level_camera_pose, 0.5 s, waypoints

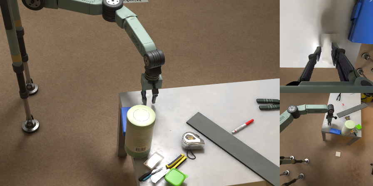R 136 1313 1247, 0 100 0, -98 0 -20, 31. Camera 1800, 5 71 70, 100 -7 0
R534828562500600500402500480031

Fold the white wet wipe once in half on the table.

R534830562500600500402500480024
